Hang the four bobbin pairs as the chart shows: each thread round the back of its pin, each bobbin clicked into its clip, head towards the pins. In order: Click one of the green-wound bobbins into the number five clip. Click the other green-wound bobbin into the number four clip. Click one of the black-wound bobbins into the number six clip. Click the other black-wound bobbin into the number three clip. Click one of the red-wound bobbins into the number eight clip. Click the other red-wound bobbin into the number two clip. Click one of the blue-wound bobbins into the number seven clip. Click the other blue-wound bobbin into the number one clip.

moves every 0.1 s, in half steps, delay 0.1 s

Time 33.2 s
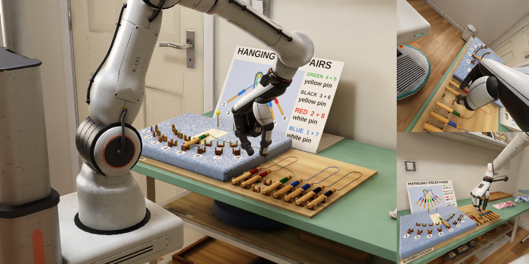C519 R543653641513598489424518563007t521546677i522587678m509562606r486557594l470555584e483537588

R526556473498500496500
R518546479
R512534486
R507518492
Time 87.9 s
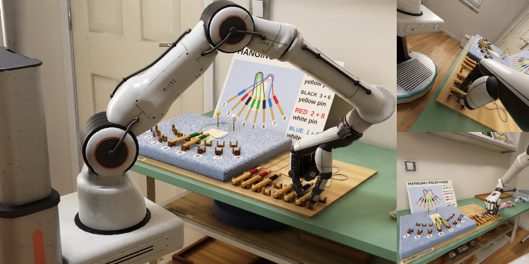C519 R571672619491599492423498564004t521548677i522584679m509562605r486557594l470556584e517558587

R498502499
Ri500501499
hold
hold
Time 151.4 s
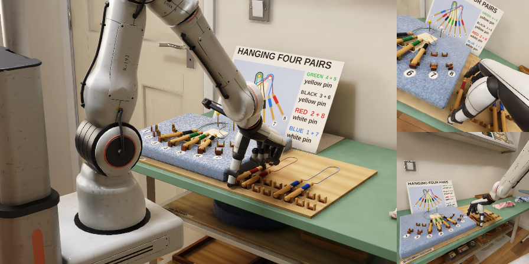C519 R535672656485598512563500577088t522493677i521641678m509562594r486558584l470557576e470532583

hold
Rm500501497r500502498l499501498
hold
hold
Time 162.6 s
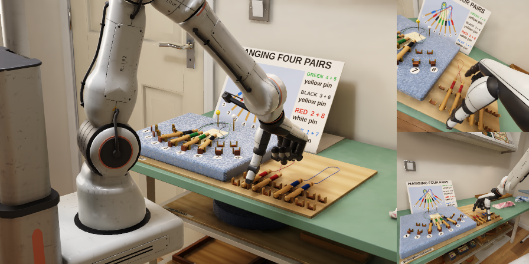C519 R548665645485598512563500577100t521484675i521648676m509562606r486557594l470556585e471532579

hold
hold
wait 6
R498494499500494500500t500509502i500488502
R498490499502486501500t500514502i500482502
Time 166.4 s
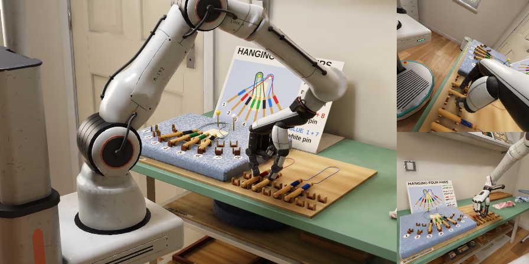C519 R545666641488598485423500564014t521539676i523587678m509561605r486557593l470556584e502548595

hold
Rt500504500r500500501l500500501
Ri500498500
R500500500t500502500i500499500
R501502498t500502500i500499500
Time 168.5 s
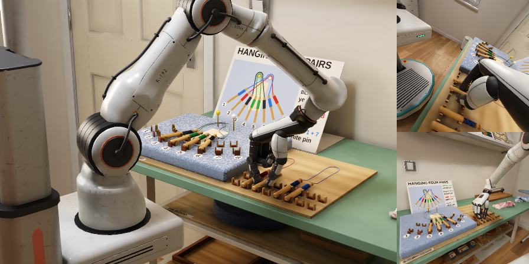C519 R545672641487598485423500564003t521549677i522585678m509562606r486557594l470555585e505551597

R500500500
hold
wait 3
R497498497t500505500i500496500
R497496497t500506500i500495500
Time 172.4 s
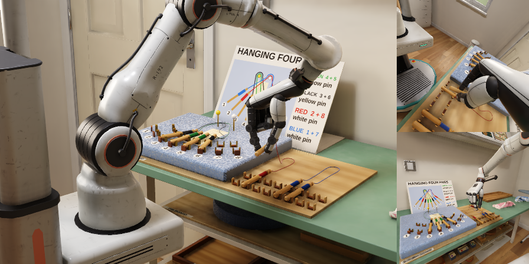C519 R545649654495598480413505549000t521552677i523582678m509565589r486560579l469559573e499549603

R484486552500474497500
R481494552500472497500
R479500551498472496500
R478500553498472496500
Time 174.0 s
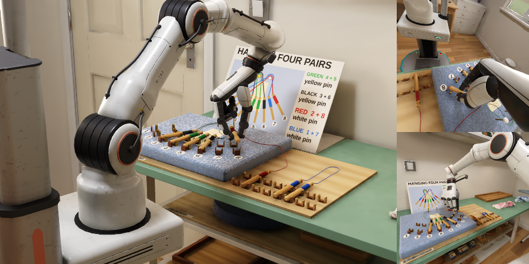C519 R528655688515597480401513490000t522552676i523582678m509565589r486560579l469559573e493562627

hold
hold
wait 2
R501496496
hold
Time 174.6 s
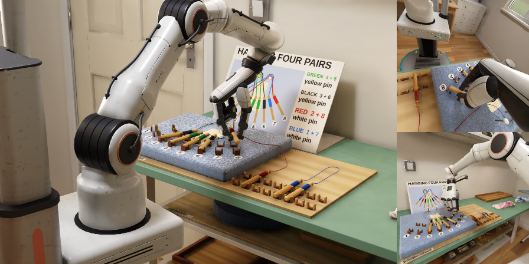C519 R528655688515597481401513489000t522552676i523582678m509565589r486560579l469559573e493561627

hold
hold
R498500499
R498504499499502502500
R498506499500504503500
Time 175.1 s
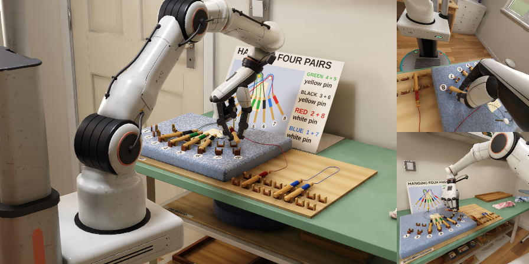C519 R528656688515597481401513490000t522552676i523582678m509565589r486560579l469559573e493562627

R500508497500504503500
R498508496500502503500
R498508496500500503500
R500506497500500503500
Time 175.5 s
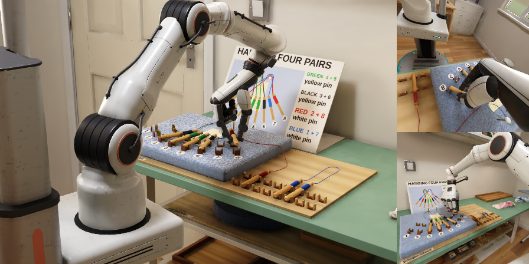C519 R528657688512597480401511492000t522552676i523582678m509565589r486560579l469559573e494563628

R500506497500500503500
R500508497500500503500
R500508497
R498508499
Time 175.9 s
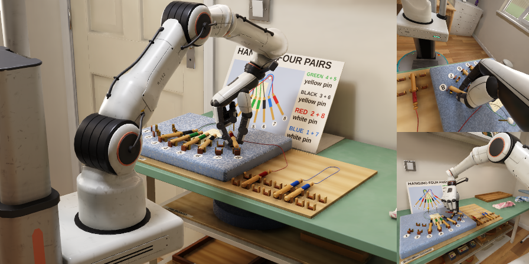C519 R528659688510597480401509492000t522552676i523582678m509565589r486560579l469559573e495564628

R498506499502500501500
R500506497
R500504497
R500504497
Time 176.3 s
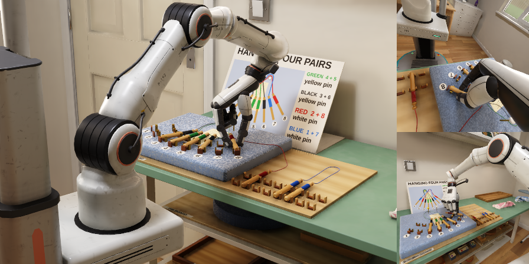C519 R528661688510598481401508492000t522552677i523581678m509565589r486560579l469559573e495565629

R498502499
R498504499
R498504499
R498504499
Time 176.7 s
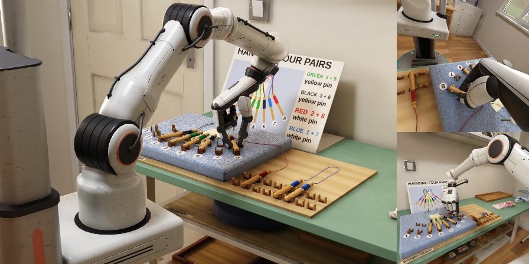C519 R528662688510598481401508492000t522552677i523581678m509565589r486560579l469559573e496565629

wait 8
R500502497
hold
hold
hold
R500498497
hold
hold
hold
hold
hold
hold
hold
Rt501511497i502490497
Rt500503499i500497499
Rt500499500i500501500
Rt500499500i500501500
Rt500498500i500502500
Rt500498500i499502500
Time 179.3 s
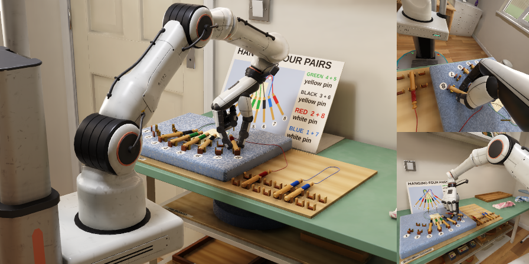C519 R528662688510598481401508492004t522549677i523583678m509565589r486560579l469559573e496565629

Rt500494500i499506500m500500503r500499502l500499502
Rt500495500i499505500m500498506r500499505
Rt500497500m500498511r500498505l501497507
Rm499499506r500498509l501499505
Rl500499503
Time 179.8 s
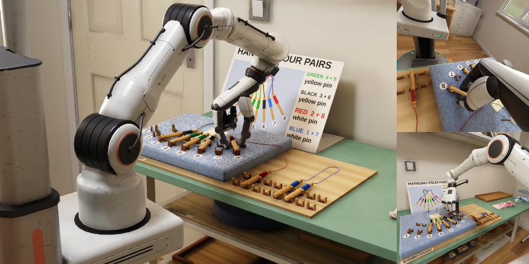C519 R528662688510598481401508492010t521544677i522589678m510562598r486558585l469556578e496565629

Rm500500503r500499506l500500502
Rm500500503l500500502
Rm500500503r500500503l501500502
Rm500500503l501500502
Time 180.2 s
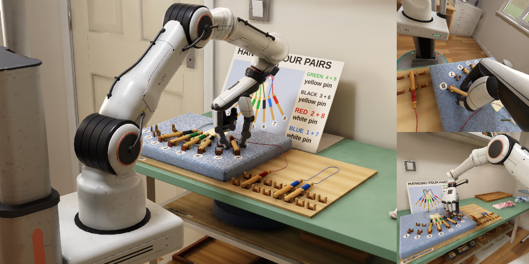C519 R528662688510598481401508492010t521544677i522589678m509562601r486557593l469556581e496565629

R500494497t500499500i500501500m500500503l500500502
R500484497500500497500m500500503l500500502
R500472497l500500502
R501460493503508497500
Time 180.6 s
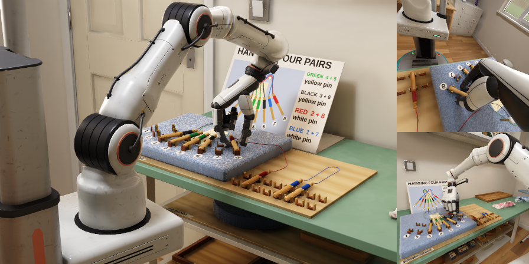C519 R528658688511597481401510492012t521543677i522590678m509562605r486557594l469556584e495564628

R503454487504518498500l501499501
R506468471506526500500
R510490455506530500500
R514500441507530501500
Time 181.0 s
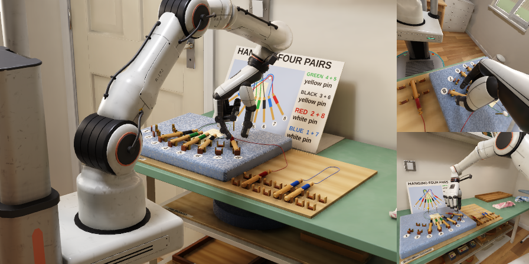C519 R530653682509598482401511510012t521543677i522590678m509562605r486557594l470555585e494556620

R517500435509530502500
R516500429507528504500
R513502427507526504500
R514502430509526502500
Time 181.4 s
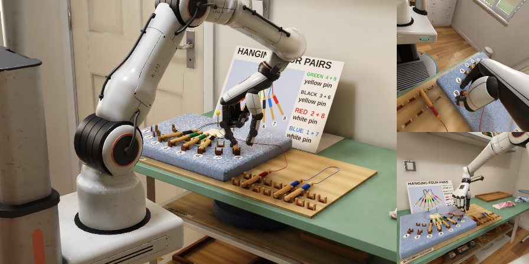C519 R533654668504599486405508531012t521543677i522590678m509562605r486557594l470555585e493547607

R514502432507526501500
R514504432506526502500
R515506434506526502500
R514516441507528501500
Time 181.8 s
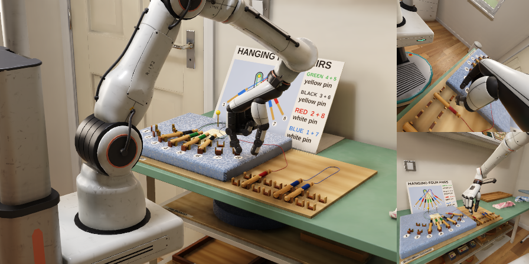C519 R536655654500600491413504550012t521543677i522590678m509562605r486557594l470555585e490542597

R512526452506526500500
R509536468503518500500
R506540481501510498500
R502534489501506498500
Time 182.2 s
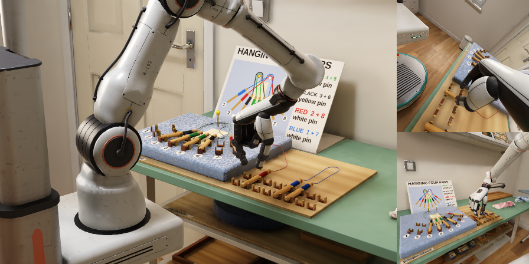C519 R538663647499600495422502562012t521543677i522590678m509562605r486557594l470555585e492541593

R498522493501504498500
hold
R498500499
hold
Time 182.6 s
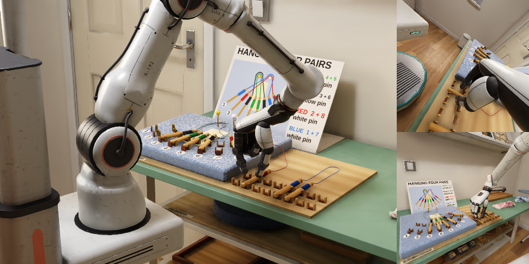C519 R538666646499600495423502564012t521543677i522590678m509562605r486557594l470555585e492542593

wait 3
R498500499
hold
hold
Rt500501500i500499500
Rt500502499i500498499
R498500499t500506498i500494498m500500499r500500498l500500499
R498504499t500503500i500497500m500500501r499500500l500501500
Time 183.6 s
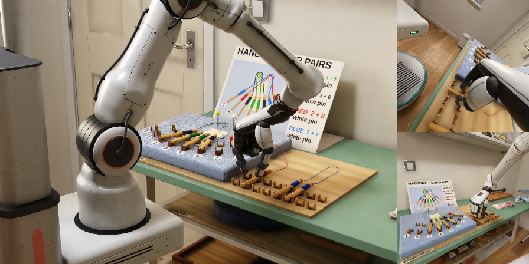C519 R538666646499600495423502564008t522546676i522587677m509562605r486557594l470555584e492542593

R500506497501500498500t500502500i500498500m499500500r500500499
R500508497t501507498i501494498m500500496r500501497l500501497
R500508497t500499501i500500501m499500500r500500501l500499500
R500508497t500501500i500498500m500499500r500500501l500499500
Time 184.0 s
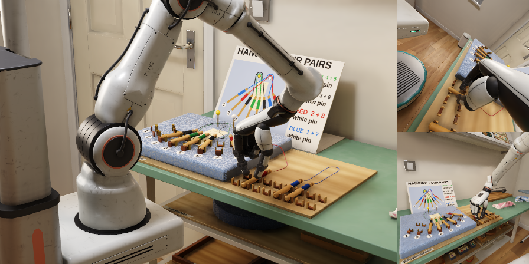C519 R538668646500600496423503564000t522551675i523582677m509562603r486557592l470556583e493542593

R498508499t500505499i501494499m500500497r500501497l501500498
R498508499t500498500i500502500m500500501r500500501l500500501
R498506499i499505501
R500504497
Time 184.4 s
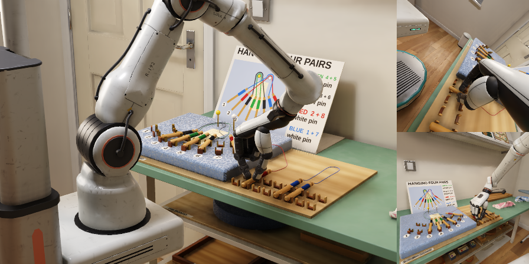C519 R538670646500600496423502564000t522550675i523582677m509562603r486557592l470555583e494543593

R500502497t500498501m500500501
R498502499l501500500
R498502499
R498502499
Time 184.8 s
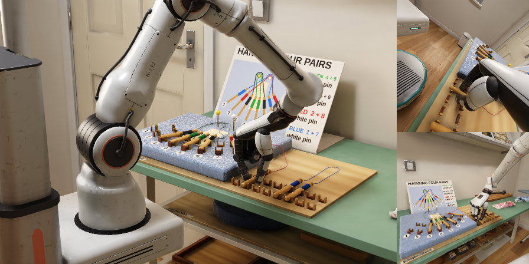C519 R538671646500600496423502564006t522547677i522585678m509562606r486557594l470555585e494543593

R498502499
R498502499
hold
hold
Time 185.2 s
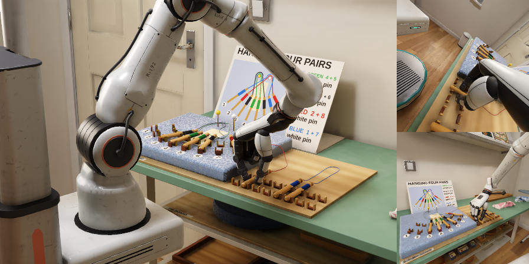C519 R538671646500600496423503564006t522547677i522585678m509562606r486557594l470555585e494543594

Rt500501500
Rt500505500i500497501
R500500500t500505500
Rt500505500i501495500
Rt499500500i501495500
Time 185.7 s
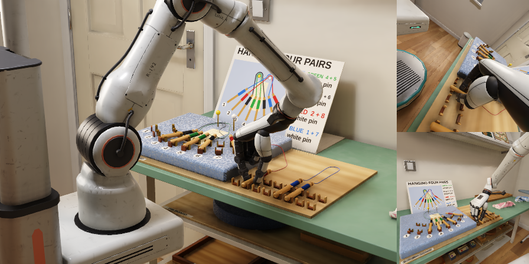C519 R538672646500600496423502564000t522551677i523583679m509562606r486557594l470555585e495543594

Rt500505498i501493498m500500499r500500499l500500499
Rt501511496i502488496m500500495r500500496l500500497
Rt501516495i502485494l501500496
R498498499m500500495r500500496l501501496
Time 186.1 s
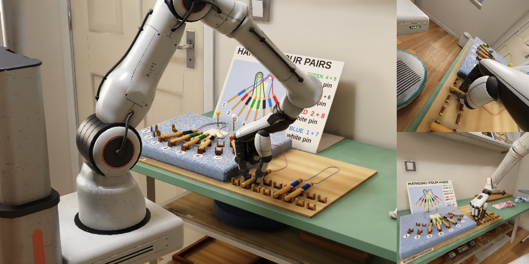C519 R538672646500600496423502564000t522551676i523581678m509562601r486557591l470555582e495543594

Rt501516495m500500496r500500496l501501496
Rm500500496r500500496l501501496
Rm500500496r500501496
Rm500500496r500501496l500501497
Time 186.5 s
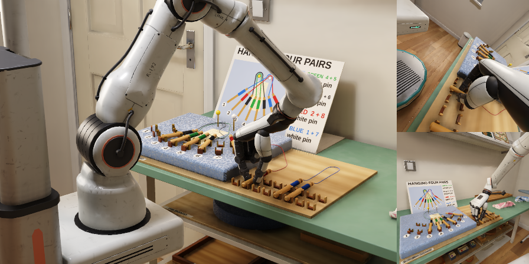C519 R538672646500600496423502564000t521551676i523580678m509563596r486557585l470557577e495543594

Rm500500496r499501496l500501497
Rt502516495m500500496r499501496l500501497
Rm500500496l500501498
Rm500501496r500502498
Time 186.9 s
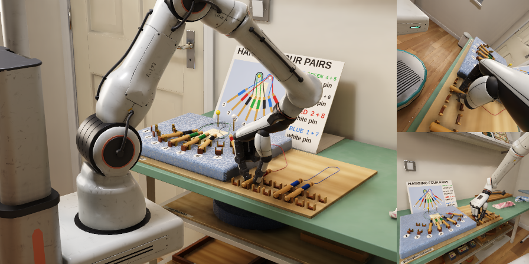C519 R538672646500600496423502564000t522551676i523580678m509563591r486558581l469558573e495543594

Rl500501499
hold
R498494499r499502499
R500492497
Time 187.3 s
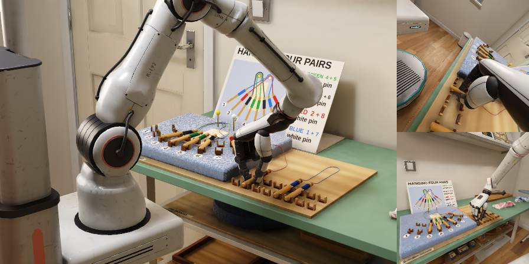C519 R538671646500600496423502564000t522551676i523580678m509564589r486560580l469559572e494543594

R500488497
R501486498
R500482500
R498478499
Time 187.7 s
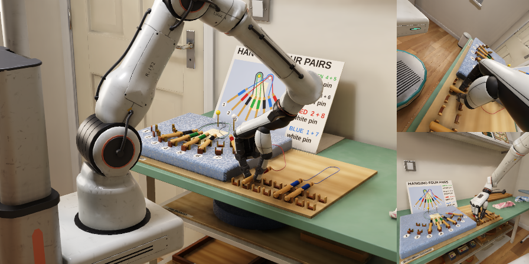C519 R538668646500600496423503564000t522551676i523580678m509564589r485561580l469559572e493542593

R498474499
R500472500
R500468503
R500456506499500502500
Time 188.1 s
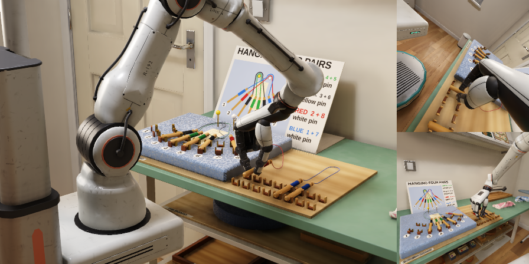C519 R538662647500600496423503564000t522551676i523580678m509564589r485561580l469559572e491541592

R501442508
R501436511
R501438514
R500440518
